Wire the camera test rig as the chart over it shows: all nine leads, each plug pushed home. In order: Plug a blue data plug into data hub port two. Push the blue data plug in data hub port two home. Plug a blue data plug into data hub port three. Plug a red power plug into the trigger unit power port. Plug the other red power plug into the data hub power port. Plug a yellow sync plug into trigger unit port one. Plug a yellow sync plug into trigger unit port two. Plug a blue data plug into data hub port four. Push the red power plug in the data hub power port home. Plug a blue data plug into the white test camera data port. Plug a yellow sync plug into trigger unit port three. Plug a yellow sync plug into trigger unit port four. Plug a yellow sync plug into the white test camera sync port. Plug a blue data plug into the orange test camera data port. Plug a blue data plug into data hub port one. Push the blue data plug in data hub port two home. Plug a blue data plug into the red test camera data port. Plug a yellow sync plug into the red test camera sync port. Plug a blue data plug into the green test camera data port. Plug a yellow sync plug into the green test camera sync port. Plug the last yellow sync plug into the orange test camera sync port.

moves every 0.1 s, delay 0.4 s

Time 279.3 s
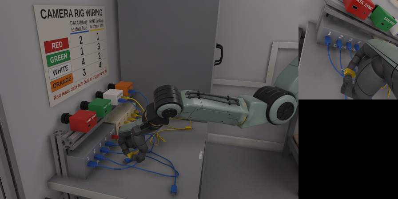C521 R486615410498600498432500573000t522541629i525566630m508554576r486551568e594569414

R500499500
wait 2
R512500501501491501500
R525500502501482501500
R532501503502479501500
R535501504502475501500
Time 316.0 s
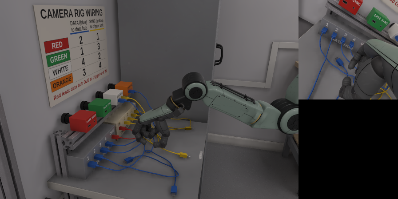C521 R500613424493600493412497547012t522534629i523579631m508552589r487548580e614584427

R485509507500507500500
R492506506
hold
hold
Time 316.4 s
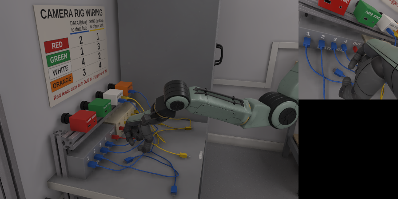C521 R488614423488599497437495577012t522534629i523579631m508552589r487548580e600575421

hold
R505506495
R509511490501499500500
R508513491
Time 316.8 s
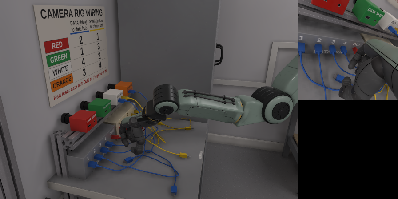C521 R484617426488599497442496581012t522534629i523579631m508552589r487548580e596572420

R504514496500499500500
R501515500
R499513503
R497511504
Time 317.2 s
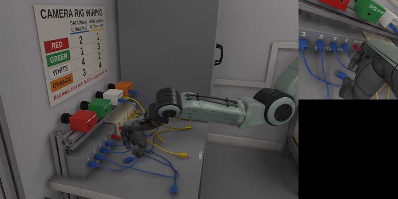C521 R486619423488599498441495581012t522534629i523579631m508552589r487548580e598574420

R497509505
R496505506
R495502507
R495502507
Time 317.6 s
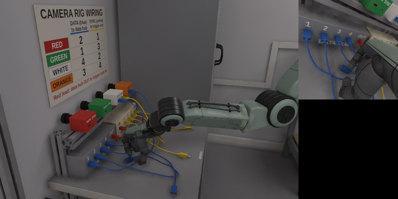C521 R487625423488599498441495580012t522534629i523579631m508552589r487548580e599574420

R495503507
R496506505
R498508503
R500507501
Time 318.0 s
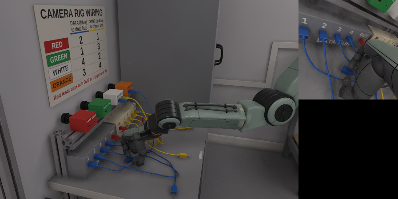C521 R485628425488599498441495580012t522534629i523579631m508552589r487548580e598573421

hold
hold
hold
Rt500501501i501496500
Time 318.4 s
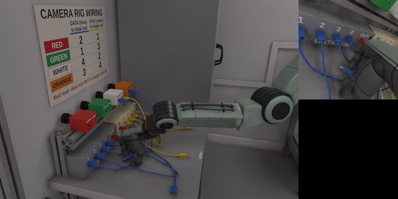C521 R483630427488599498441495580012t522534629i523579631m508552589r487548580e596572421

Rt500503501i501495500
Ri501495500
Rt500499500i500495500
Rt500498500i500495500
Ri500495500
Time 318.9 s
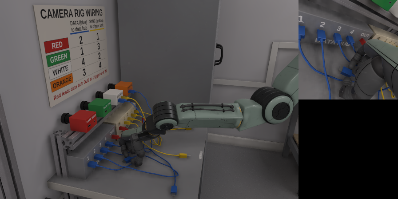C521 R483630427488599498441495580012t522534628i523578631m508552589r487548580e596572421

Ri501495500
Ri501495500
Ri500499500
Rt500504500i500496498m500500499r500500499
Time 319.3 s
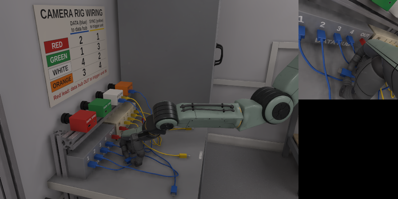C521 R483630427488599498441495580008t522535628i524572631m508552589r487548580e596572421

Rt500509498i501493496m500500496r500500497
Rt501511496i502490494r500500496
Rt501511496i502489494m500500496
Rm500500496r500500496
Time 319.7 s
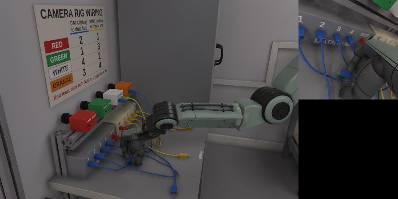C521 R483630428488599498441495580007t523534628i525567631m508552589r487548580e596572422

Ri502488494m500500496
Rm500500496r500500497
Rt500511496m500500496r500501497
R499501500500501500500
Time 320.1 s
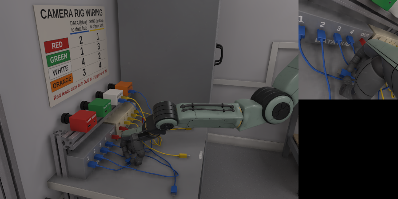C521 R483630427488599498441495580004t523537628i524568631m508552585r487548576e596572421

R499499500499503501500m500500496r500501497
R499496499497507503500
R499495497495512506500i503487493m500501498r500501497
R499495495493515508500
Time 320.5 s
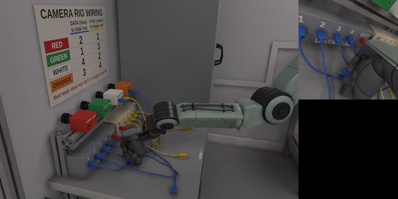C521 R483630427488599498441495580004t523537629i524568632m508553580r487549572e596573421

R499496494493518508500
R499498494493520507500t501512495i501487493m500501499r500502499
R498500494494520506500
R498500495495521505500
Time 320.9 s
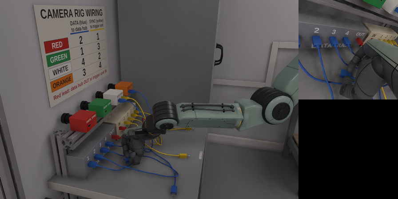C521 R482628426481598494453496588004t523537629i525567632m508553576r487550569e596572421

R499501495495521505500
R499502495495521504500
R499502496496520503500
R499503497497516503500
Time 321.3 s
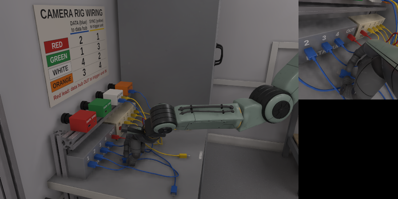C521 R481627424468594492482502598004t523537629i526567632m508554576r487552567e594570418

R499506498498510502500
R500506498499505501500
R500503499499502500500
hold
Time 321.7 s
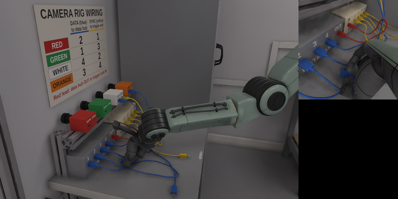C521 R480628422460592497513508599005t523537629i526567632m508554576r487552567e586562414

hold
hold
R500500500500500500500
hold
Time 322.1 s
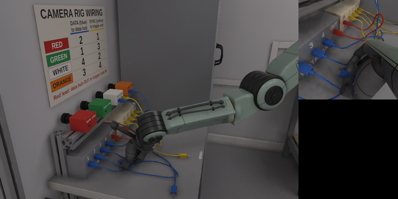C521 R480629422458591499520510597005t523537629i526567632m508554576r487552567e583557412

hold
hold
R500500500
hold
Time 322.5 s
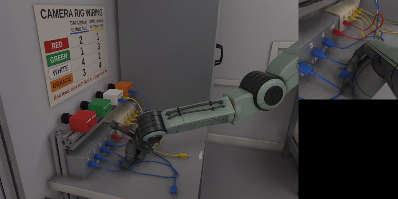C521 R480629422458591499520510597005t523537629i526567632m508554576r487552567e583557412

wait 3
Rt500508496i500492494m500499504r500499503
Rt500502498i499503497m500499507r500498506
Rt500498499i499510498m500499512r500496509
Ri498510499m500500507r500499508
Rt500497501i498509500m499500507r500499507
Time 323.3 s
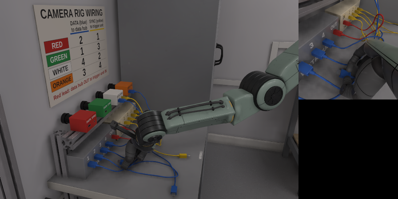C521 R480629422459591499520510597005t523537629i526567632m508554576r487552567e583557412

Ri499503500
hold
Rm500500501
R500501500i500499500
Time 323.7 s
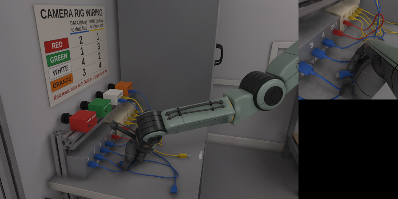C521 R480629422459591499520510597010t522535628i524577630m508553586r487549577e583557412

R501500500
R501495500500499500500
R501490499
R501486500502497500500
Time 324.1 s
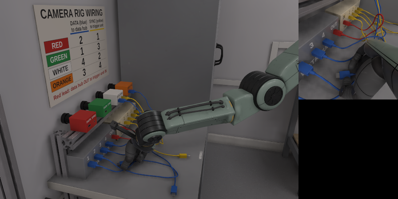C521 R480629422459591499520510597012t522534629i524579630m508553589r487549580e583557412

R501483500504492500500
R502484500507484500500
R504487499510477501500
R504490499512473502500
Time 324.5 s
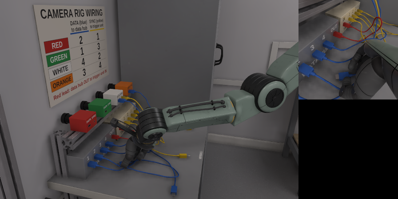C521 R480626421458591499519510598012t522534629i524578630m508553589r487549580e584559413

R503491500514470502500
R502494501514470502500
R502497501514470502500
R501497501514470503500
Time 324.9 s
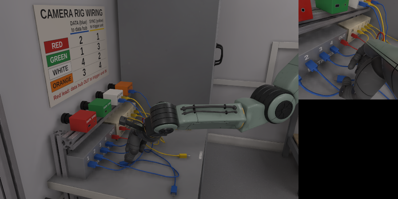C521 R481620421459591498491498600012t522534629i524578630m508553589r487549580e593568414

R501498500513470503500
R501498501513472502500
R500499501512474502500
R499500501511475502500
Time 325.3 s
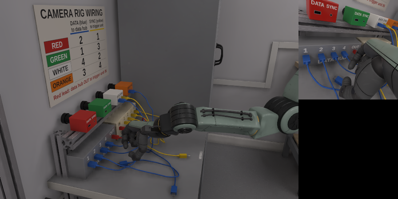C521 R482617421458591498448478582012t522534629i524578630m508553589r487549580e607580419

R499500501510478502500
R500499501509479502500
R500499501508480502500
R500499501508481502500
